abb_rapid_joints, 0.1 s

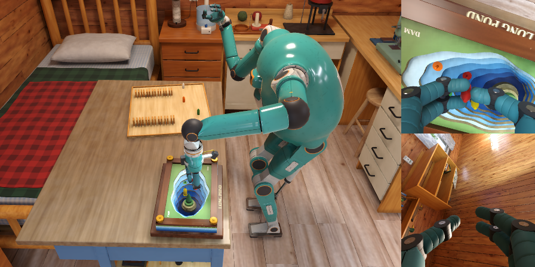R joints 45 24 67 114 -56 83 96, 381 -382 1189, 40 73 56, -88 12 47, 20, tips 0 -20 145, 12 18 147, -12 18 147. L joints 76 110 -67 92 -72 76 107, 419 555 905, 0 -1 -100, -24 97 -1, 0, tips 0 11 129, 12 -6 130, -12 -8 130. Torso joints 415. Base. Camera 375 1360 1765, 2 -78 -62, -100 -3 0
T_ROB_R: MoveAbsJ [44.6,23.6,66.6,114.4,-56.2,83.4,96.2], vmax, fine, tool0;
T_ROB_R: g_MoveTo 20.5;
T_ROB_R: Set_thumb [0.0,-19.5,145.0];
T_ROB_R: Set_index [11.5,18.1,146.6];
T_ROB_R: Set_middle [-11.5,17.9,146.6];
T_ROB_L: MoveAbsJ [76.0,109.7,-66.6,92.4,-71.8,76.5,106.9], vmax, fine, tool0;
T_ROB_L: g_MoveTo 0.5;
T_ROB_L: Set_thumb [0.0,10.5,129.0];
T_ROB_L: Set_index [11.5,-6.3,130.2];
T_ROB_L: Set_middle [-11.5,-7.8,130.2];
Set_torso [414.8];
Set_base [0.0,0.0,0.0];

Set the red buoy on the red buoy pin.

T_ROB_R: g_MoveTo 20.7;
T_ROB_R: Set_index [11.5,18.2,146.5];
T_ROB_R: Set_middle [-11.5,18.4,146.5];
T_ROB_L: MoveAbsJ [75.3,110.3,-67.0,93.5,-71.4,75.0,107.0], vmax, fine, tool0;
T_ROB_L: g_MoveTo 0.0;
T_ROB_L: Set_thumb [0.0,7.6,127.6];
T_ROB_L: Set_index [11.5,-3.5,128.6];
T_ROB_L: Set_middle [-11.5,-5.5,129.3];
